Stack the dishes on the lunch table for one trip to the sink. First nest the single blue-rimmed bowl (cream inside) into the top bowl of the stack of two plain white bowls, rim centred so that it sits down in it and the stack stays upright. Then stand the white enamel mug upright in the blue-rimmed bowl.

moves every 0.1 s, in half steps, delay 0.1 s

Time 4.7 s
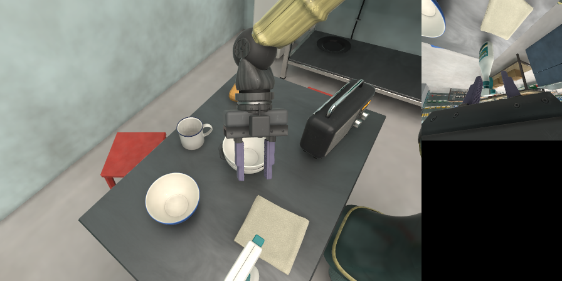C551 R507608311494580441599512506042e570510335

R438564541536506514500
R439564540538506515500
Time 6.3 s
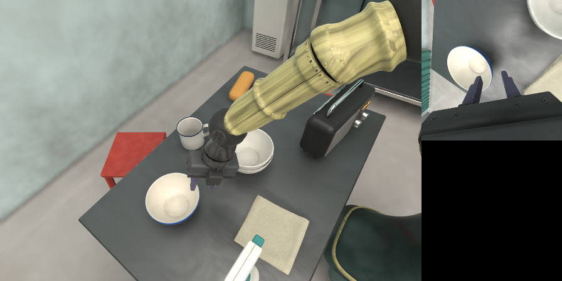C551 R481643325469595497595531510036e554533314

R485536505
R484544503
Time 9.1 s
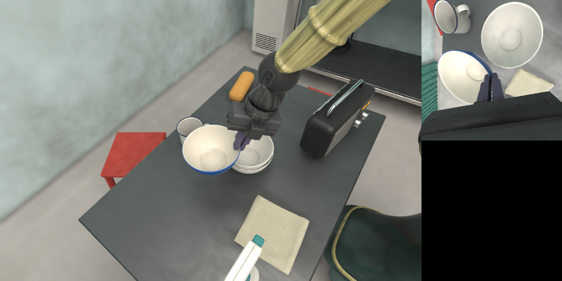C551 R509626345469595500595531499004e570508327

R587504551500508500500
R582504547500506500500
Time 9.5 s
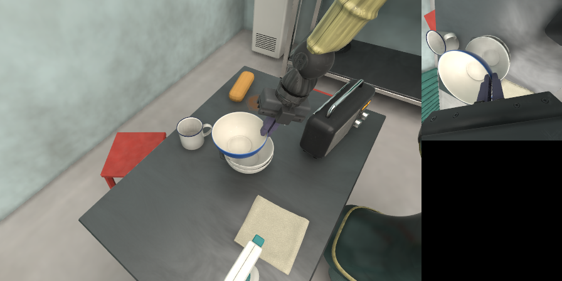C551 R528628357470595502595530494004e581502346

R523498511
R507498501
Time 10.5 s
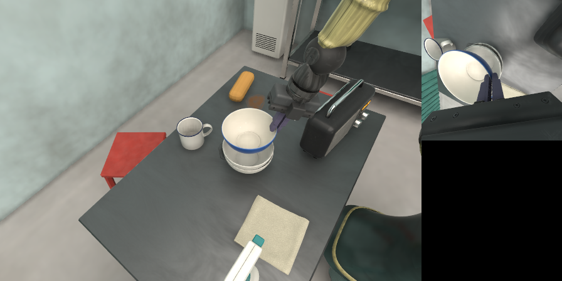C551 R531628358470595502595530494004e583501349

hold
hold
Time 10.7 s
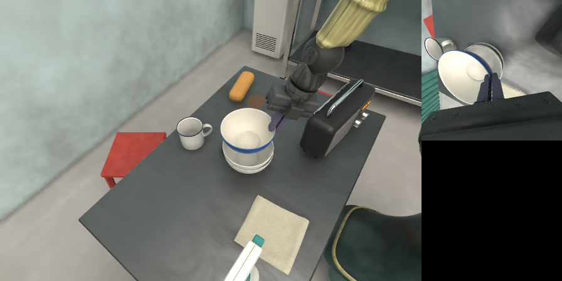C551 R530628358470595502595530494004e583501348

hold
hold
R505520496502500504500
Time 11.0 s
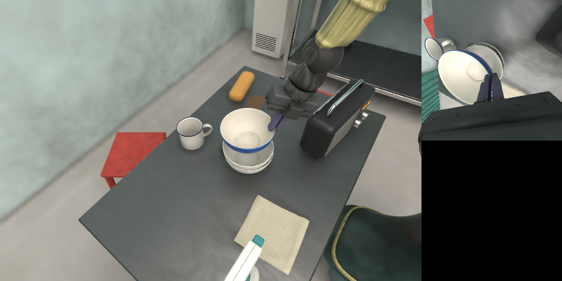C551 R530628359470595502595530494004e582501348

R506542495
R505548497500500504500
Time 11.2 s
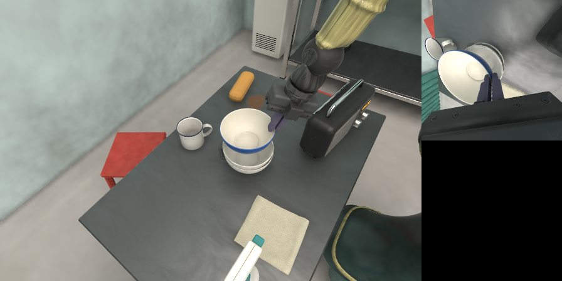C551 R531631358469595503595531494004e581505354

R502542499
R504534498
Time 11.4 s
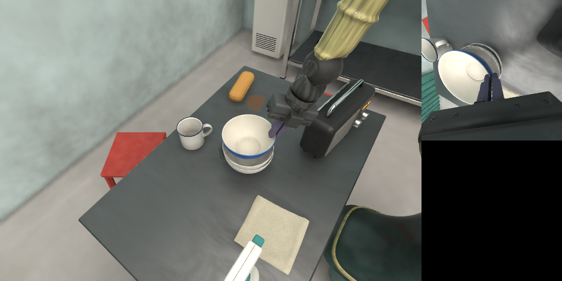C551 R531636358468595503595532494004e580509360

R504526498
R500518500
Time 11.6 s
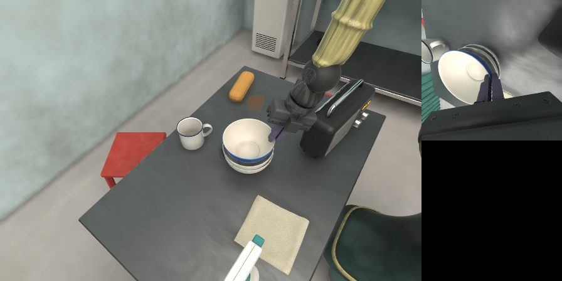C551 R532639358468595502595532494004e579510362

R499510498
R499506498
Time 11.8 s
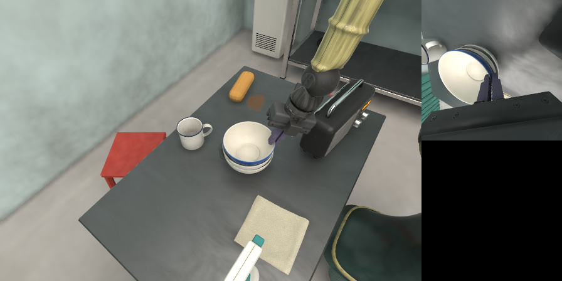C551 R532642358468595502595532494004e578513364

hold
hold
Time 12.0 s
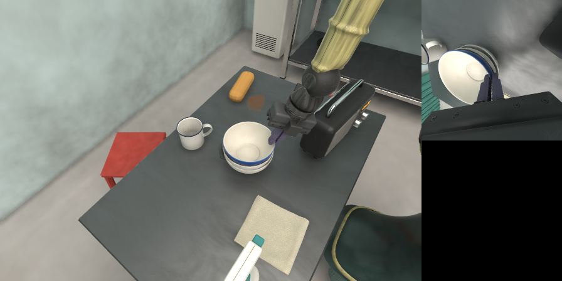C551 R532642358468595503594532494004e578513364

R499506498499500498520
hold
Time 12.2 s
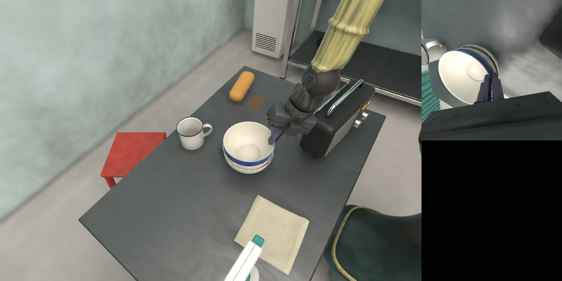C551 R532642358468595502595532494004e578513363

hold
R499502503
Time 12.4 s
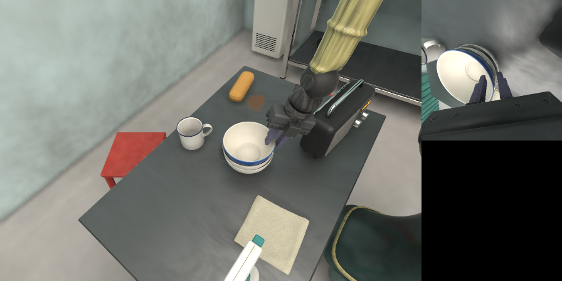C551 R532643358469595502595531494024e577513363

R504486503
R509462500
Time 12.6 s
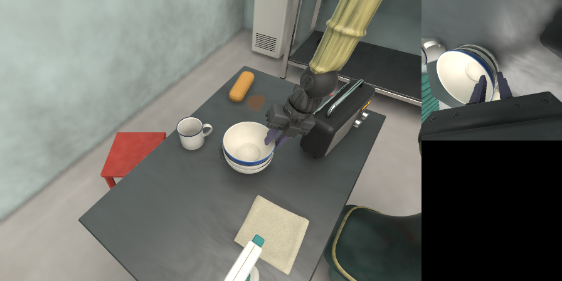C551 R532642358469595502595532494024e578512363

R498442505504494500500
R475436512510480497500
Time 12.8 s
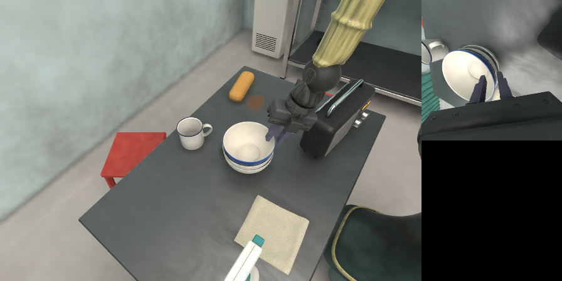C551 R532636359468595503595532496024e580507358

R449444518515472495500
R427460528518468496500
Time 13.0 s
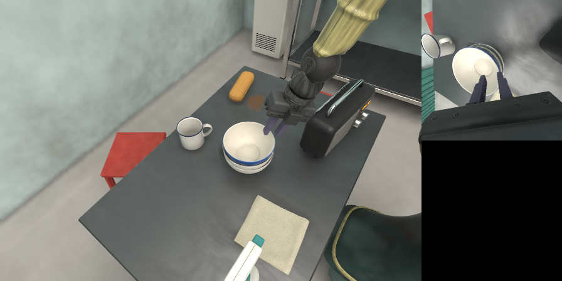C551 R527629360469595505595530508024e579504347

R416480538518468496540
R415494541517468494540
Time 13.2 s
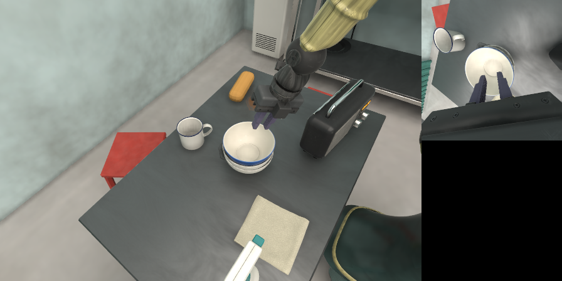C551 R518627364470595507594528522032e575506340

R414498537519468493540
R414502534518468496540
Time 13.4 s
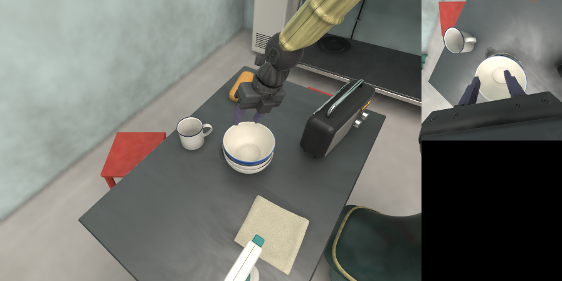C551 R508627368472595510591523535072e569511337

R413502535518468496538
R414502534518468496500
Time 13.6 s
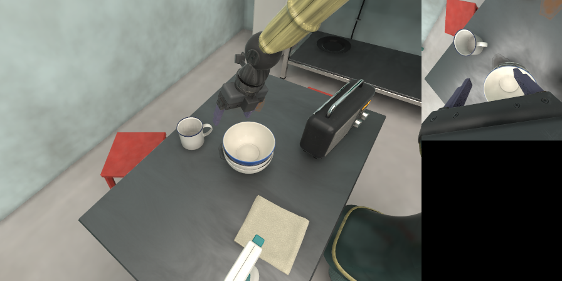C551 R501627371472595512587520544103e567514337

R415506532518468496500
R421510534519468498500
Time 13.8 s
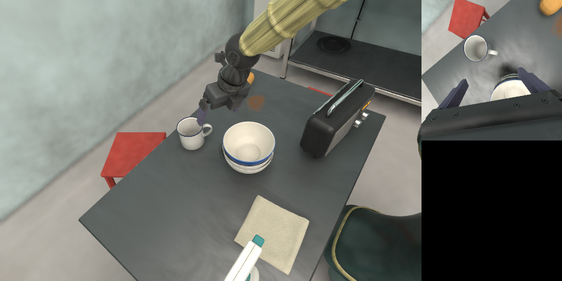C551 R489628376472595515580514558110e560524337

R424526532518468496500
R430548525516468497500
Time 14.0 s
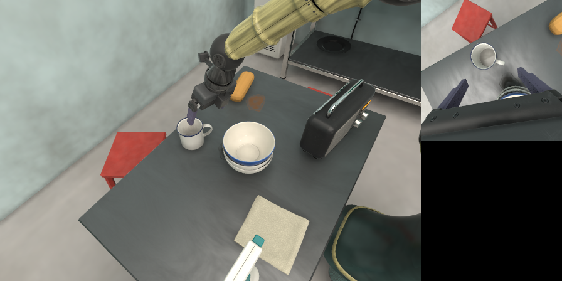C551 R483629379472594518575510566110e558528338

R447558519514470498500
R468554513513476498500
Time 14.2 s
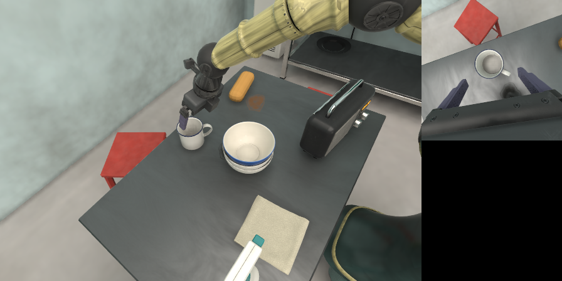C551 R475637382471594520564503577110e552541341

R487536506509484500500
hold
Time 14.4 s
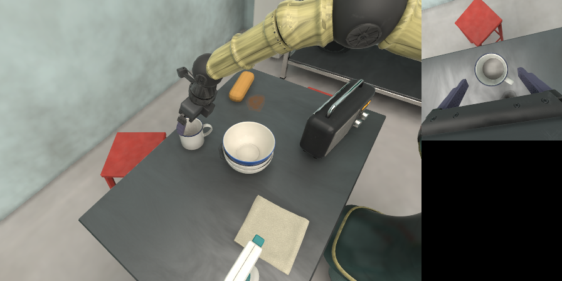C551 R473641382470593521558500581110e551545341

hold
R503500505
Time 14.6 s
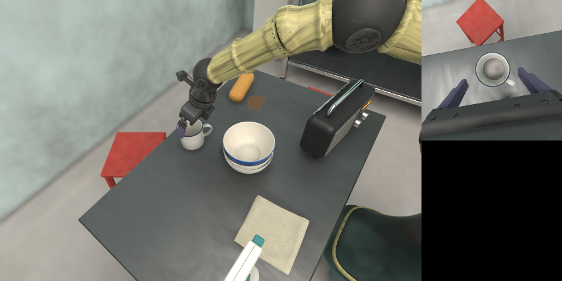C551 R473642382470593521558500582110e551545341

R501500506
hold
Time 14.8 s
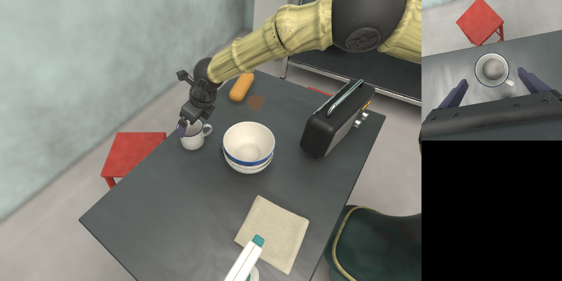C551 R473642382470593522558500581110e551545341

R501500502
hold
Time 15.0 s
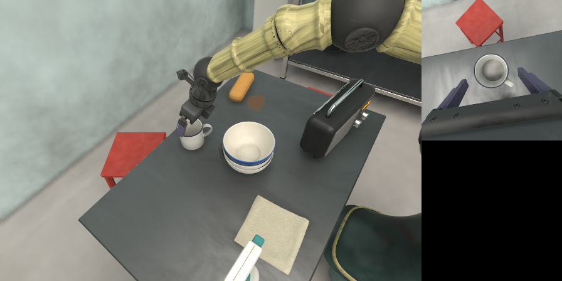C551 R473642383470593522559500581110e551546341

R501500497
R504498498
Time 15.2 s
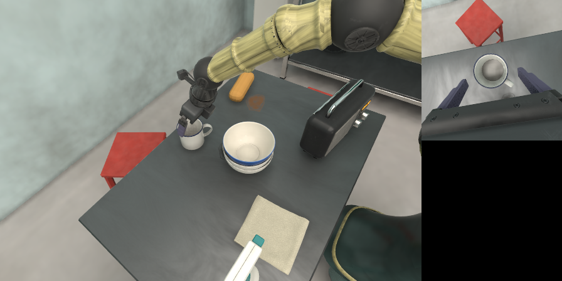C551 R473642383470593522559500581110e551545341

R504498500
hold
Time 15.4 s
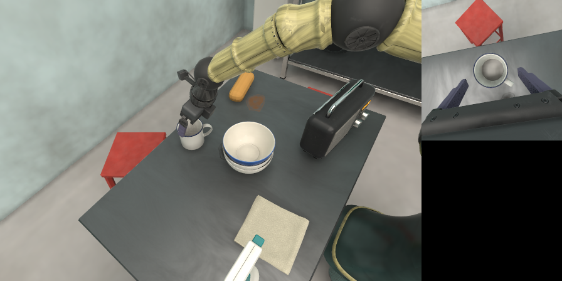C551 R473642383470593522559500581110e551545341

hold
hold
R493522503
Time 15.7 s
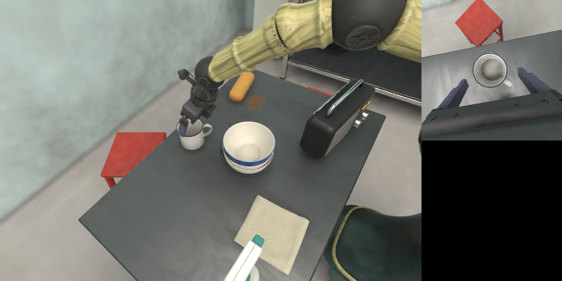C551 R474642383470593522559500581110e551545342

R484544508
R483554510
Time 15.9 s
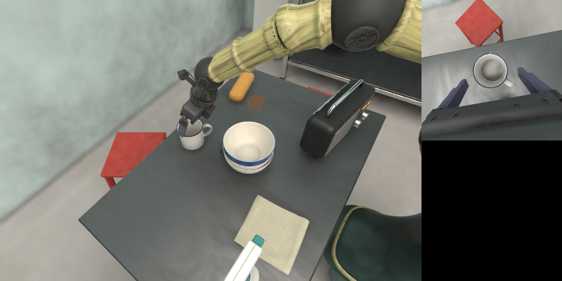C551 R473643383469593522559500581110e550547342

R485548510
R490534507
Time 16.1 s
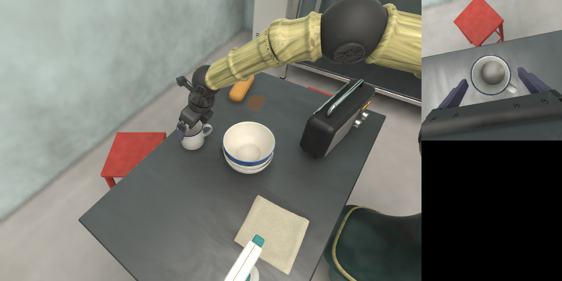C551 R470651385470593522559500581110e548556344

R494520505
R497508504
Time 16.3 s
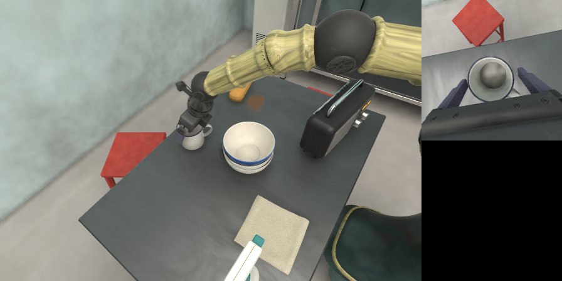C551 R469654385470593522559500581110e548559345

hold
hold
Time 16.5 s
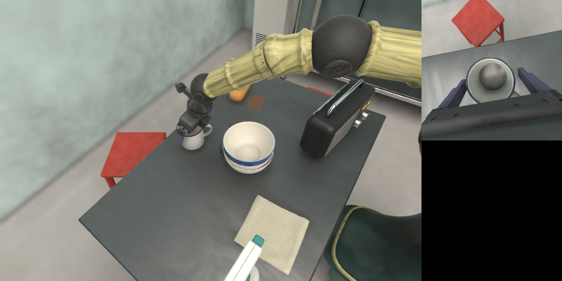C551 R469655386470593522559500581110e548560345

R500500500500500500460
hold
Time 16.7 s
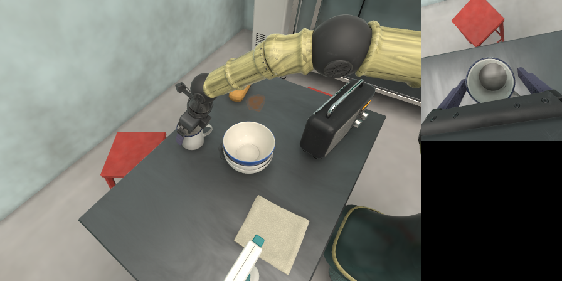C551 R469655386470593522559500581109e548560345

R500500500
hold
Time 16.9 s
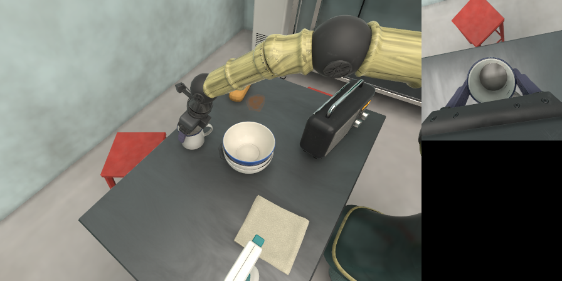C551 R469655386470593522559500581087e548560345

hold
hold
R504472498500498500500
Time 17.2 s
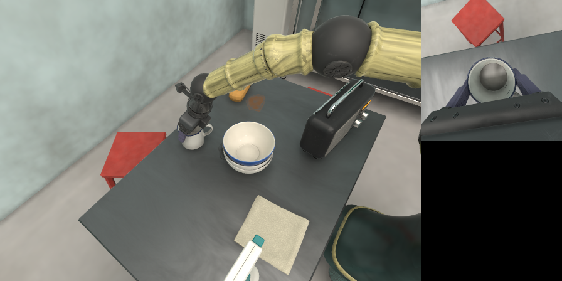C551 R469655386470593522559500581087e548560345

R510442493500494500500
R522414485500490500500e517412485
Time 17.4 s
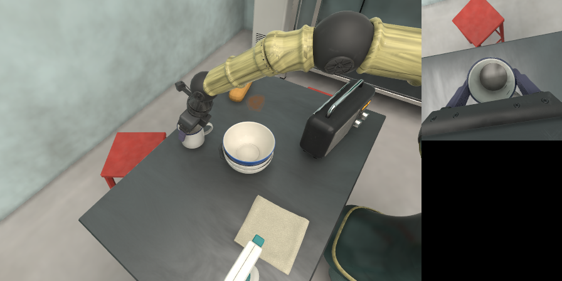C551 R470649385469593521557500582087e549554344

R534402479500486500500
R541398474500484500500
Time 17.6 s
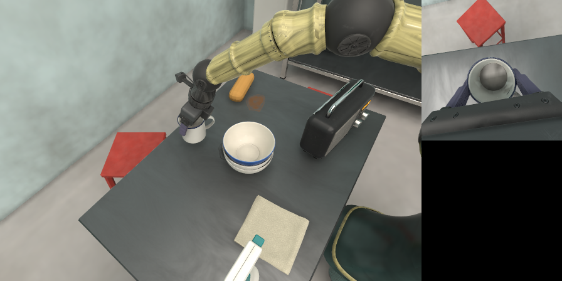C551 R472642384468593520554500584087e550549343

R550406469499484498500
R563424461499484498500
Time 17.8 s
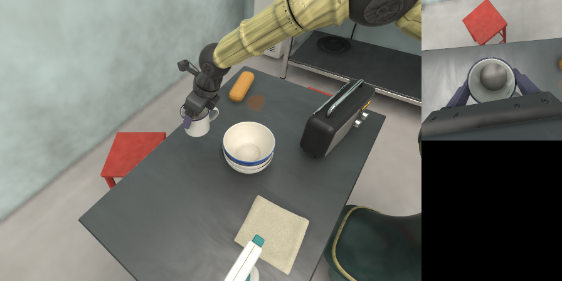C551 R478629380467593517547500588087e557531341

R577442452500484500500
R588468447500484500500
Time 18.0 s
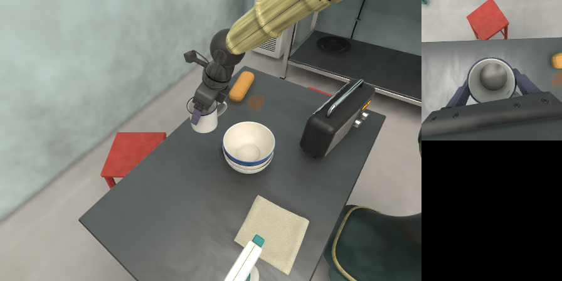C551 R484624376466593516543500590087e560525341

R592488442499484498500
R592502442499484498500
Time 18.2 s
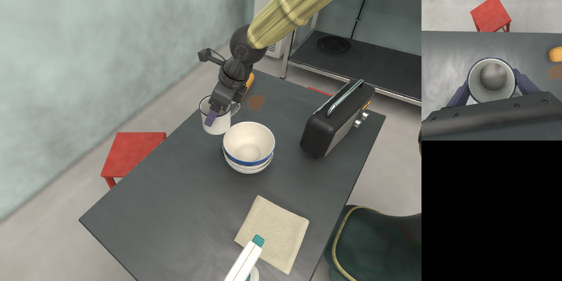C551 R497621369465593513536500593087e569511339

R589506446499486498500
R574506455499488498500
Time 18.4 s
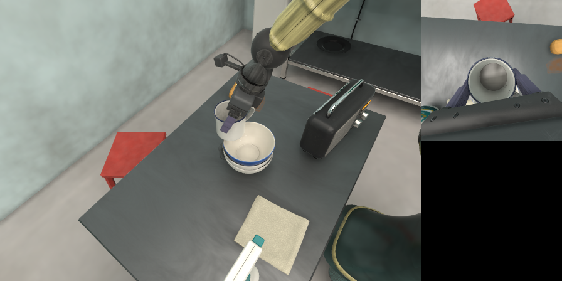C551 R506622363464593511531500595087e574506339

R550502469500492500500
R525502483500496500500
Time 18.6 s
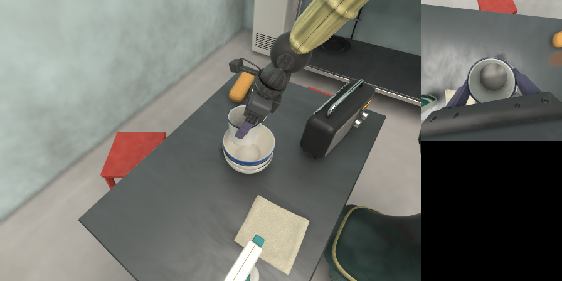C551 R512622359464593510528500596087e577504339

hold
hold
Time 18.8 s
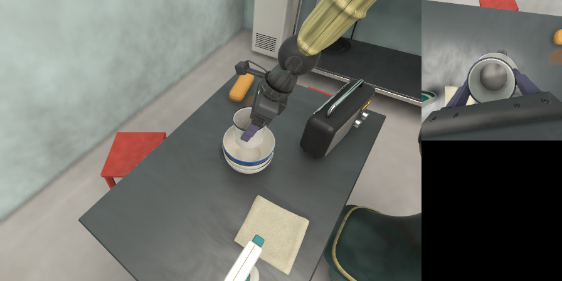C551 R513622358464593510527500596087e577503339

hold
hold
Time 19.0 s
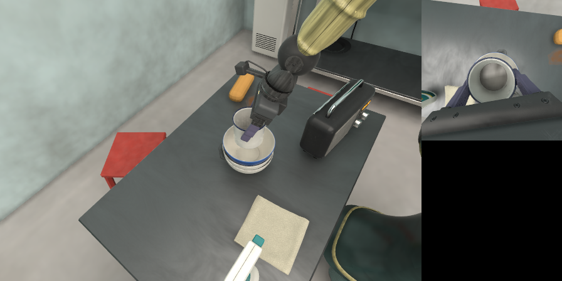C551 R513622358464593510527500596087e577503339

R497522499
R496548497
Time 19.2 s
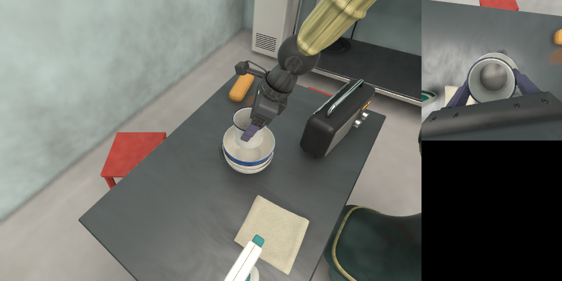C551 R513624358464593510527500596087e576504340

R497558499
R497552499
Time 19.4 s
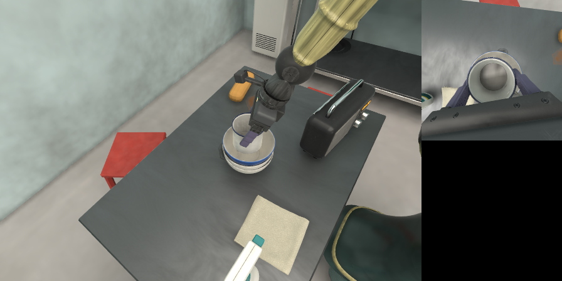C551 R513631358464593510527500596087e572508341

R500540500
R500532500
